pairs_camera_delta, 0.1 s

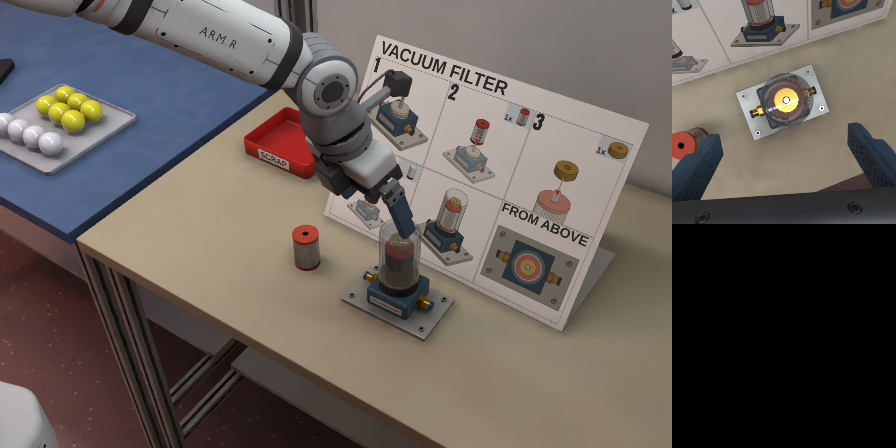R 50 -21 920, 32 59 74, 62 46 -63, 101. Base. Camera 799, -3 -74 -67

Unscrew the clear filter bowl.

position x=+27 y=+8 z=+24 rotation rx=-6.7 ry=-8.7 rz=+9.9 grip=-29 | base forward=+0 left=+0 turn_left=+0.0
